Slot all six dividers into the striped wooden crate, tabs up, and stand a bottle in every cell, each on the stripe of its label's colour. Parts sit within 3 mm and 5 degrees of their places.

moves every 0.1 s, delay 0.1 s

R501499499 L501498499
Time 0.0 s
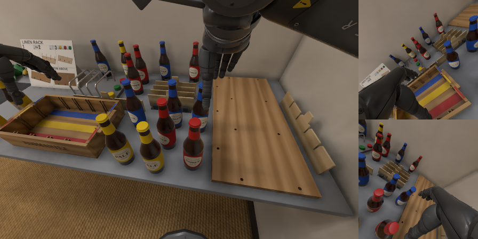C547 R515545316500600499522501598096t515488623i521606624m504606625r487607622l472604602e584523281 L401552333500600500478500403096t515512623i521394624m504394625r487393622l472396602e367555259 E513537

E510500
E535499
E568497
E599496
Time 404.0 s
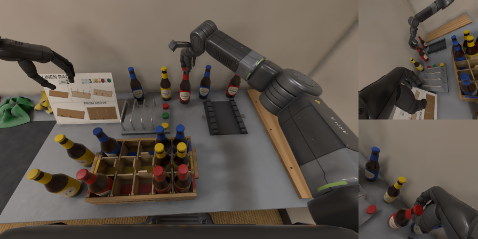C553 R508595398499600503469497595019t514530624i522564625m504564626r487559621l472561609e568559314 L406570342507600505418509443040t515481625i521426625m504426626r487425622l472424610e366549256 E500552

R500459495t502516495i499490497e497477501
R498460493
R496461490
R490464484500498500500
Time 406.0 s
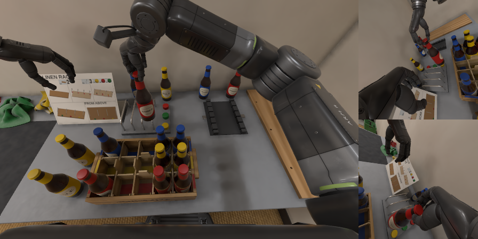C552 R465568344498600503429497570019t514530624i521564626m504564626r487558621l472560609e559546316 L406571342507600505418509443040t515481625i521426625m504426626r487425622l472424610e366549257 E500552

R488496464500488500500
R491497466500487500500
R493497467500487500500
R495497466499487500500
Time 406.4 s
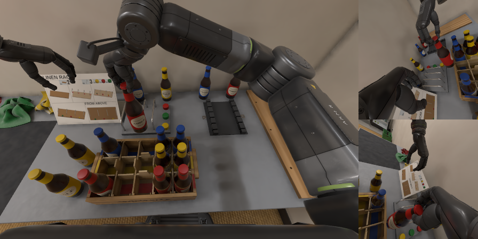C552 R460568331498600503418497557019t514530624i521564626m504564626r487558621l472560609e556547316 L406571342507600505418509443040t515481625i521426625m504426626r487425622l472424610e366549257 E500552

R496497465499487500500
R497497465500487500500
R498497464500487500500
R499497465500487500500e497500500
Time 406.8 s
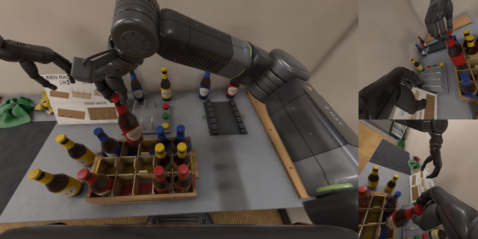C552 R458568317497600502409497542019t514530624i521564626m504564626r487558621l472560609e555548316 L406571342507600505418509443040t515481625i521426625m504426626r487425622l472424610e366549257 E500552

R499497465500487500500
R499497465500486500500
R497497464500487500500
R496498463500487501500t503516496i499489497
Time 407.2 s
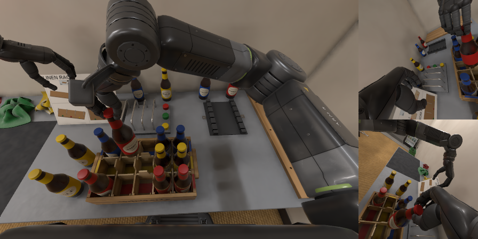C552 R457568304497600502403497524019t514530624i521564626m504564626r487558621l472560609e554549316 L406571342507600505418509443040t515481625i521426625m504426626r487425622l472424610e366549257 E500552

R495499462501487502500e489498499
R494499461502487502500e491488499
R494499462503488502500e492476498
R494501465503489502500e494474497
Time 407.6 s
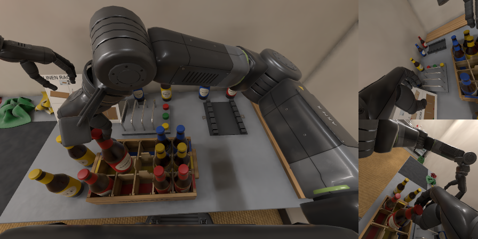C552 R455568291495600503401495509019t516531624i521565626m504564626r487558621l472560609e550548316 L406571342507600505418509443040t515481625i521426625m504426626r487425622l472424610e366549257 E500552

R495503470503490502500e494477497
R497507480e496485498
R499508490500498501500e499492499
R501508497e501493499
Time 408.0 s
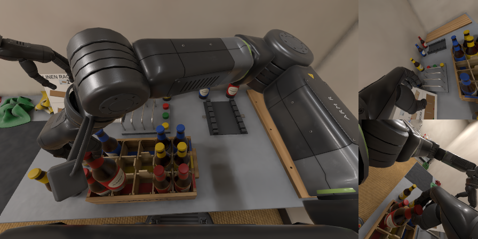C552 R452571280493600506400493496019t516531624i521565626m504564626r487558621l472560609e549539315 L407571342507600505418509443040t515481625i521426625m504426626r487425622l472424610e367549258 E500552

R502506500e502493499
R501501500
hold
hold
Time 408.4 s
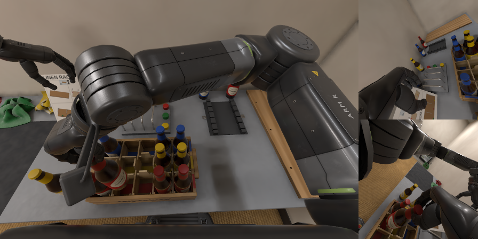C552 R452574280492600505400493496019t516531624i521565626m504564626r487558621l472560609e550537315 L407571342507600505418509443040t515481625i521426625m504426626r487425622l472424610e366549257 E500552

Rt500515495m501494497
hold
hold
hold
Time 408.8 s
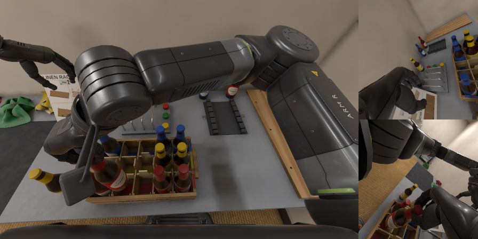C552 R452574280492600505400493496019t515531624i521564626m504564625r487558621l472560609e550537315 L407571342507600505418509443040t515481625i521426625m504426626r487425622l472424610e366549257 E500552

R502498500
hold
hold
hold
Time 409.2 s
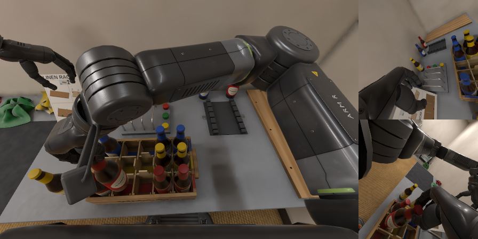C552 R452574280492600505400492496019t515530624i521564626m504564625r487558621l472560609e550537315 L407571342507600505418509443040t515481625i521426625m504426626r487425622l472424610e366549257 E500552

hold
hold
hold
hold
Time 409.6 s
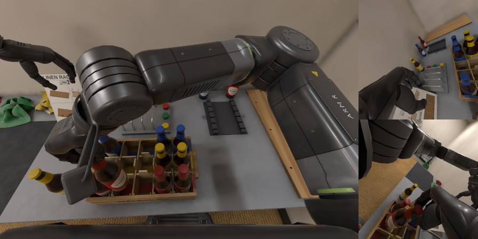C552 R452574280492600505400492496019t515530624i521564626m504564625r487558621l472560609e550537315 L407571342507600505418509443040t515481625i521426625m504426626r487425622l472424610e366549257 E500552

hold
R501499499e499495499
R501501499e500491498
R501503499e500490498
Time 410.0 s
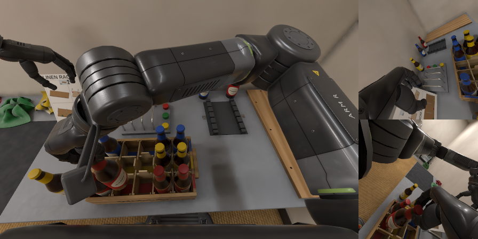C552 R452574280492600505400492496019t515530624i521564626m504564625r487558621l472560609e550537315 L407571342507600505418509443040t515481625i521426625m504426626r487425622l472424610e366549257 E500552

R501503499e499492498
R502504499
R502505499
R501505499
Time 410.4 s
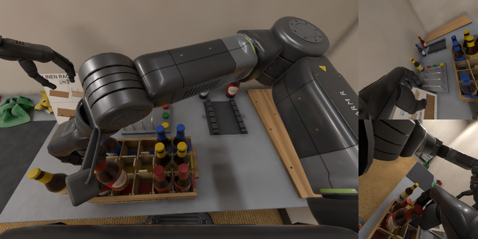C552 R452576280492600505400493496019t515530624i521564626m504564625r487558621l472560609e550533314 L407570342507600505418509443040t515481625i521426625m504426626r487425622l472424610e367549257 E500552

R501505499
R501505499
R502504499
R502504499
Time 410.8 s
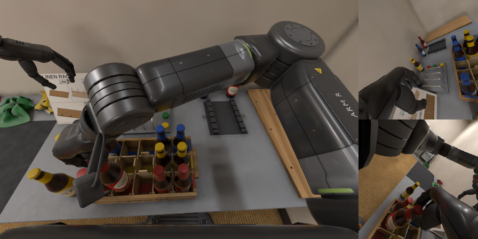C552 R452579280492600505400493496019t515530624i521564626m504564625r487558621l472560609e550535315 L407570342507600505418509443040t515481625i521426625m504426626r487425622l472424610e367549257 E500552

R501505499
R501505499
R501505499
R501503498t502516495m500494498
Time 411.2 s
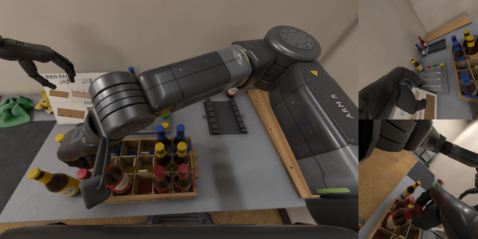C552 R452582280492600505400493496019t515530624i521564626m504564625r487558621l472560609e550537315 L407570342507600505418509443040t515481625i521426625m504426626r487425622l472424610e366549257 E500552

R501501498
R502499499
hold
hold
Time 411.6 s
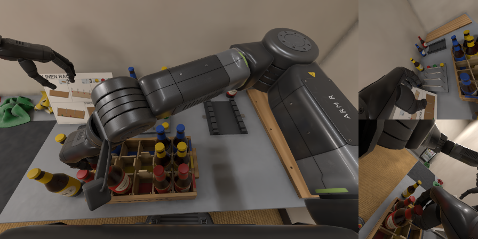C552 R452583280492600505400492496019t515530624i521564626m504564626r487558621l472560609e550538315 L407570342507600505418509443040t515481625i521426625m504426626r487425622l472424610e367549257 E500552

R501498499
hold
hold
R501497499
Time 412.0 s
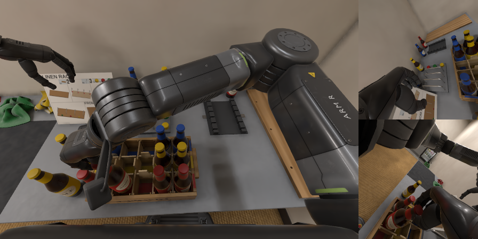C552 R452583280492600505400492496019t515530624i521564626m504564626r487558621l472560609e550538315 L407570342507600505418509443040t515481625i521426625m504426626r487425622l472424610e366549257 E500552

hold
hold
hold
R501497500
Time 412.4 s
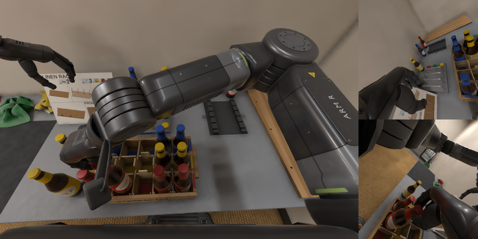C552 R452583280492600505400492496019t515530624i521564626m504564626r487558621l472560609e550538315 L407570342507600505418509443040t515481625i521426625m504426626r487425622l472424610e366549257 E500552

R501497502
hold
hold
hold
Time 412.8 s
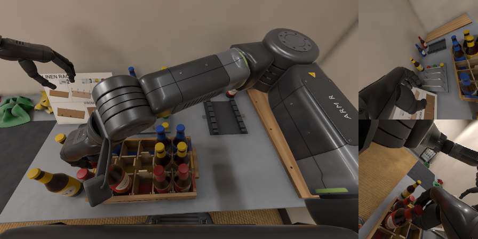C552 R452583280492600505400492496019t515530624i521564626m504564626r487558621l472560609e550538315 L407570342507600505418509443040t515481625i521426625m504426626r487425622l472424610e366549257 E500552

hold
hold
hold
hold
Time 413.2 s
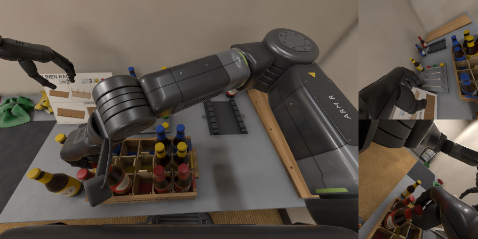C552 R452583280492600505400492496019t515530624i521564626m504564626r487558621l472560609e550538315 L407570342507600505418509443040t515481625i521426625m504426626r487425622l472424610e366549257 E500552

hold
R501498500
hold
R501499500
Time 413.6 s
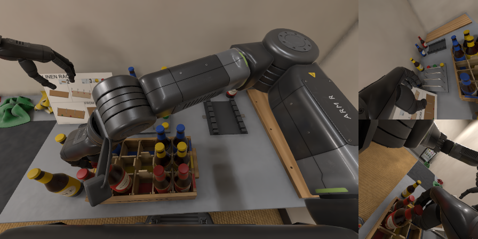C552 R452583281492600505400492496019t515530624i521564626m504564626r487558621l472560609e550538315 L407570342507600505418509443040t515481625i521426625m504426626r487425622l472424610e366549257 E500552

R501498500
hold
hold
hold
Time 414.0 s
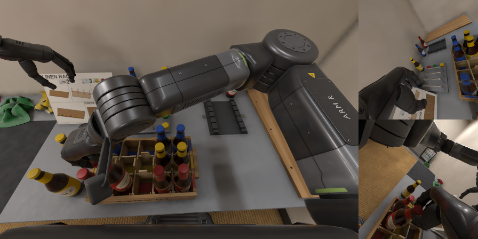C552 R452584281492600505400492496019t515530624i521564626m504564626r487558621l472560609e551538315 L407570342507600505418509443040t515481625i521426625m504426626r487425622l472424610e366549257 E500552

hold
hold
hold
hold
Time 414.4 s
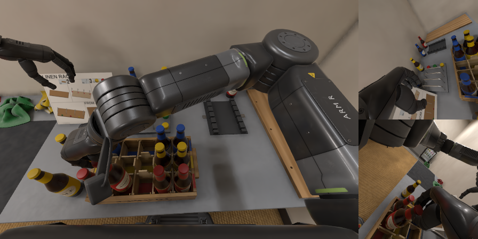C552 R452584281492600505400492496019t515530624i521564626m504564626r487558621l472560609e551538315 L407570342507600505418509443040t515481625i521426625m504426626r487425622l472424610e366549257 E500552

hold
R501498498
hold
R501498497
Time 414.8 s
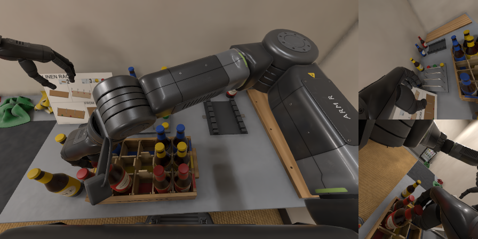C552 R451584281492600505400492496019t515530624i521564626m504564626r487558621l472560609e550538315 L407570342507600505418509443040t515481625i521426625m504426626r487425622l472424610e366549257 E500552

hold
hold
hold
hold
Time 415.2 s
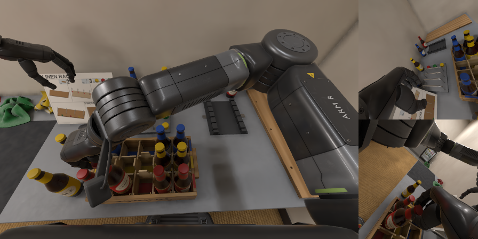C552 R451584280492600505400493496019t515530624i521564626m504564626r487558621l472560609e550538315 L407570342507600505418509443040t515481625i521426625m504426626r487425622l472424610e366549257 E500552

hold
hold
hold
hold
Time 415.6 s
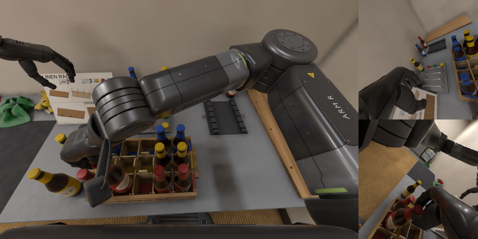C552 R451584280492600505400492496019t515530624i521564626m504564626r487558621l472560609e550538315 L407570342507600505418509443040t515481625i521426625m504426626r487425622l472424610e366549257 E500552

R502498498
R502500498
R501502498
R501502499e498500500
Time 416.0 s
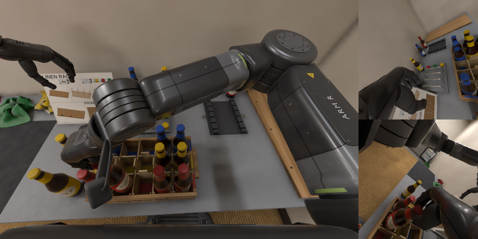C552 R452584280492600505400492496019t515530624i521564626m504564626r487558621l472560609e550539315 L407570342507600505418509443040t515481625i521426625m504426626r487425622l472424610e366549257 E500552

R501502499
R502503499
R502503499
hold
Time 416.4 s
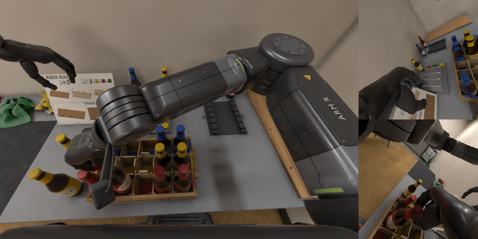C552 R452587280492600505400493496019t515530624i521564626m504564626r487558621l472560609e550540315 L407571342507600505418509443040t515481625i521426625m504426626r487425622l472424610e366549257 E500552

hold
R501498499
hold
hold
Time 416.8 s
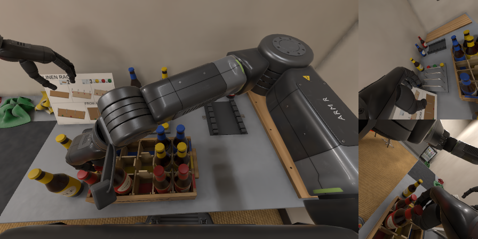C552 R452588280492600505400492496019t515530624i521564626m504564626r487558621l472560609e550540315 L407571342507600505418509443040t515481625i521426625m504426626r487425622l472424610e366549257 E500552

hold
hold
hold
hold
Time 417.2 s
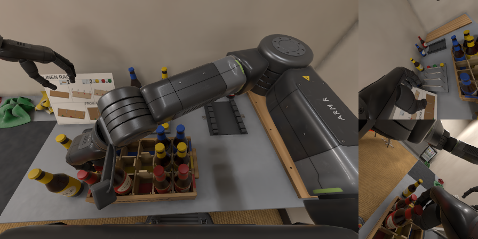C552 R452588280492600505400492496019t515530624i521564626m504564626r487558621l472560609e550541315 L407571342507600505418509443040t515481625i521426625m504426626r487425622l472424610e366549257 E500552

hold
hold
R501500499
R501503498
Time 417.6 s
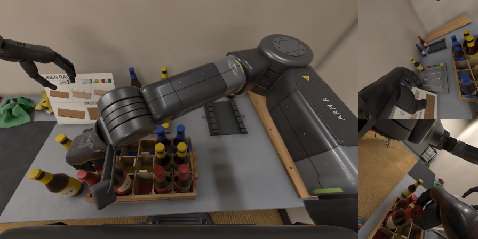C552 R452588280492600505400492496019t515530624i521564626m504564626r487558621l472560609e550541315 L407571342507600505418509443040t515481625i521426625m504426626r487425622l472424610e366549257 E500552

R501507498
R501509499
R502511499
R502511499
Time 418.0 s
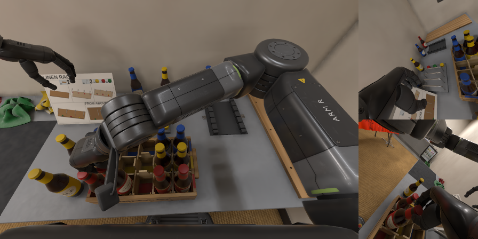C552 R451592280492600505400493496019t515530624i521564626m504564626r487558621l472560609e550543316 L407571342507600505418509443040t515481625i521426625m504426626r487425622l472424610e366549257 E500552

R502511499
R501511499
R501511499
R501510499
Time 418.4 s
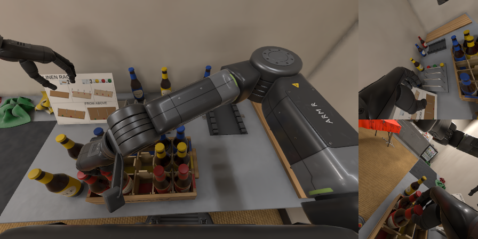C552 R452597280492600505400493496019t515530624i521564626m504564626r487558621l472560609e550546316 L407571342507600505418509443040t515481625i521426625m504426626r487425622l472424610e366549257 E500552

R501507499
R501505499
Re498508500
R502499499
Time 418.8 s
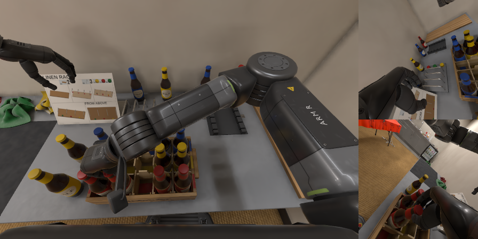C552 R452601280492600505400493496019t515530624i521564626m504564626r487558621l472560609e550549316 L407571342507600505418509443040t515481625i521426625m504426626r487425622l472424610e366549257 E500552

Rt500516495i499488496m501495498
hold
hold
hold
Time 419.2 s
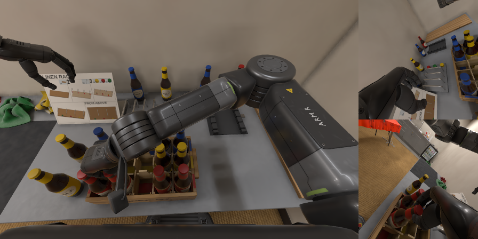C552 R452601280492600505400492496019t514530624i521564626m504564626r487558621l472560609e550551316 L407571342507600505418509443040t515481625i521426625m504426626r487425622l472424610e366549257 E500552

hold
hold
hold
Rt503516495
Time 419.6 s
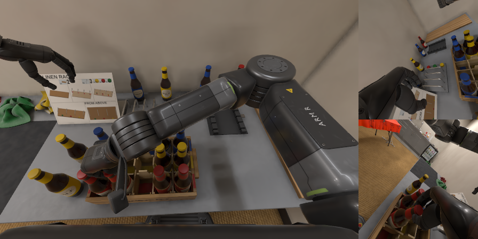C552 R452601280492600505400492496019t514531624i521564626m504564626r487558621l472560609e550551316 L407571342507600505418509443040t515481625i521426625m504426626r487425622l472424610e367549257 E500552

hold
R501498499
hold
R500499499
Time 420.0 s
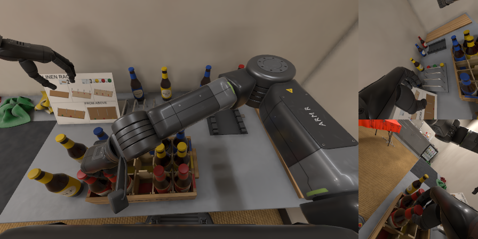C552 R452601280492600505400492496019t515530624i521564626m504564626r487558621l472560609e550551316 L407571342507600505418509443040t515481625i521426625m504426626r487425622l472424610e366549257 E500552

R500500499
R501501499e498507500
R501500499e498512499
R501500498
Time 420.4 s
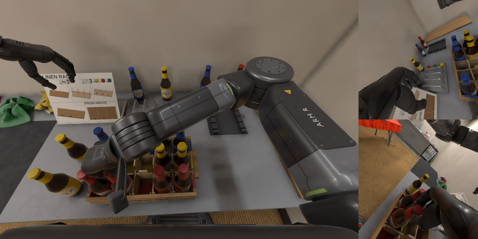C552 R452601280492600505400493496019t515530624i521564626m504564626r487558621l472560609e550552316 L407570342507600505418509443040t515481625i521426625m504426626r487425622l472424610e367548257 E500552

Re497510499
R501500498
R500500498
hold
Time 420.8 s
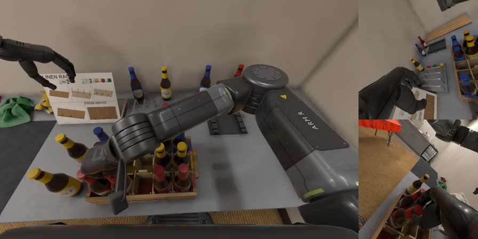C552 R451602280492600505400492496019t515531624i521564626m504564626r487558621l472560609e549556316 L406570342507600505418509443040t515481625i521426625m504426626r487425622l472424610e366549257 E500552

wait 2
R502501500t501509498i499494498m500497499
Rt500501500i500499500m500499500
Rt500499500i500501500m500501500r500501500l500501500
Rt500498500i500501500m500502500r500502500l500502500
Rt500498500i500502500m500502500r500503500l500503500
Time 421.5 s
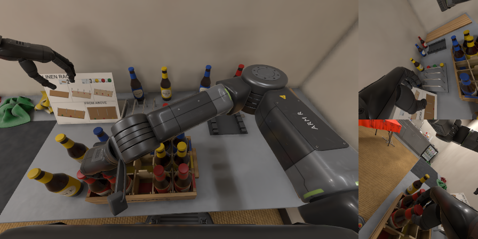C552 R451602279492600505400492496022t515529624i521566626m504565626r487559621l472560609e549556316 L406570342507600505418509443040t515481625i521426625m504426626r487425622l472424610e366549258 E500552

Rt500497500i500502500m500503500r500504500l500504500
Rt500493500i500507500m500507500r500512500l500509500
R501499499t500491500i500511499m500508500l500511500
Ri500508499r500510500l501511500
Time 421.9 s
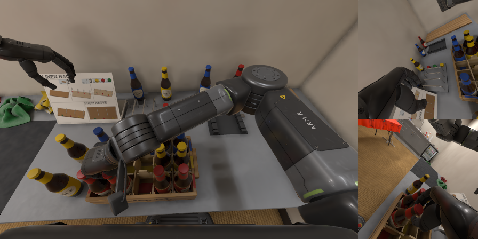C552 R451602280492600505400492496028t515526624i521569626m504569626r487564621l472565610e549557316 L406570342507600505418509443040t515481625i521426625m504426626r487425622l472424610e366549257 E500552

Ri500503500r500507500l500508500
hold
hold
hold
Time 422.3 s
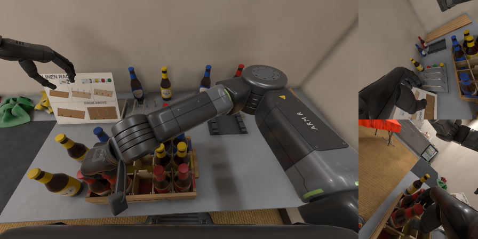C552 R451602279492600505400492496042t514519624i521576626m504575626r487576621l472577610e549557316 L406570342507600505418509443040t515481625i521426625m504426626r487425622l472424610e366549257 E500552

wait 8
R501494499
R502488499
R502481499
R502477500
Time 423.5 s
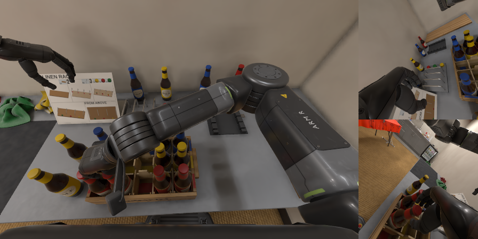C552 R451600279492600505400492496042t514519624i521576626m504575626r487576621l472577610e549555316 L406570342507600505418509443040t515481625i521426625m504426626r487425622l472424610e366549257 E500552

R502474501e500474500
R503474503
R508475509500503500500
R514478517500507500500
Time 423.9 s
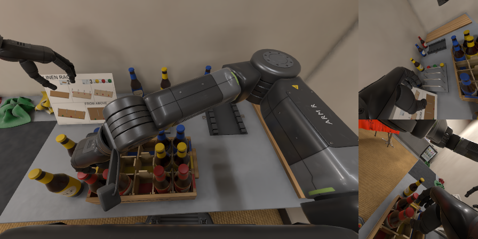C552 R452591280492600505400492496042t514519624i521576626m504575626r487576621l472577610e550548316 L406571342507600505418509443040t515481625i521426625m504426626r487425622l472424610e366549257 E500552

R522484529500511501500
R529491537499514501500
R533495542499516501500
R534495543499516500500e539498496
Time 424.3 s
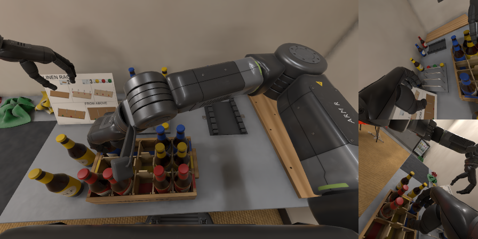C552 R461585292492600506401491512042t514519624i521576626m504575626r487576621l472577610e560545316 L407571342507600505418509443040t515481625i521426625m504426626r487425622l472424610e366549257 E500552

R533496543499516500500
R531496543499516500500
R531497543499516500500
R532497542499515500500
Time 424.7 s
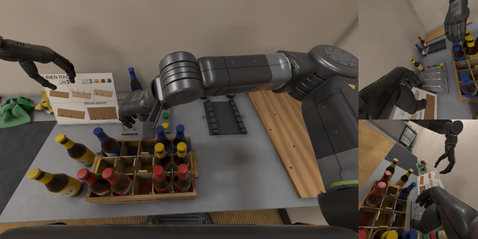C552 R473584310493600506406491534042t514519624i521576626m504575626r487576621l472577610e576545314 L406571342507600505418509443040t515481625i521426625m504426626r487425622l472424610e366549257 E500552

R534497542499515501500e529499490
R534497542499516501500
R535497542499516501500
R536498541499516500500
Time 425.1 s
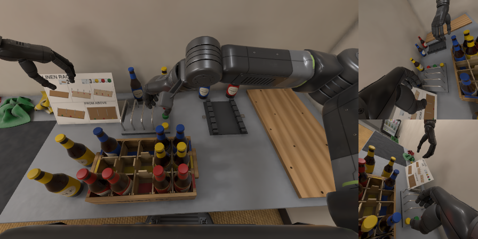C552 R486583327493600505416491553042t514519624i521576626m504575626r487576621l472577610e588545310 L406571342507600505418509443040t515481625i521426625m504426626r487425622l472424610e366549257 E500552

R537498540500515500500
R537499539501514500500
R538499538501513500500
R538500537501513500500e517500490
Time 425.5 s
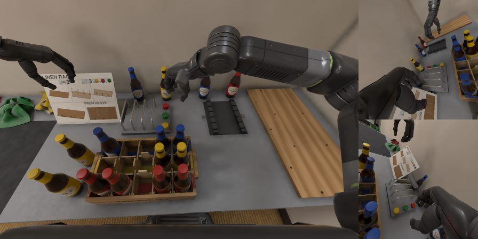C552 R500582343494600506428491569042t514519624i521576626m504575626r487576621l472577610e596546306 L406571342507600505418509443040t515481625i521426625m504426626r487425622l472424610e366549257 E500552

R539500537501513500500
R539501536501513500500t501499500l500501500
R541501535500513500500
R541501534500513500500
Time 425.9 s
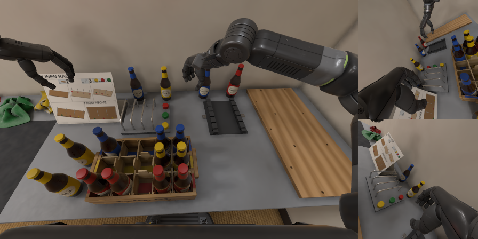C552 R513582356495600508440491579042t515519624i521576626m504575626r487576621l472578610e603546302 L406570342507600505418509443040t515481625i521426625m504426626r487425622l472424610e366549257 E500552

R541501535501513500500e509499493
R541501535501513500500
R541500535501513500500
R542502535501513500500m500501500
